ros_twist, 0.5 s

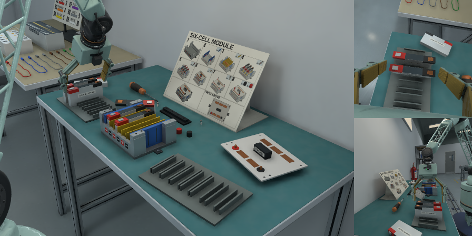R 676 -542 88, 50 2 -87, 4 -100 0, 166. Camera -680 3 668, 71 -53 -46, -60 -80 0

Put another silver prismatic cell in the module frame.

twist: {linear: {x: -0.001, y: 0.000, z: 0.001}, angular: {x: 0.00, y: 0.00, z: 0.00}}
gripper: {position: 0.131}
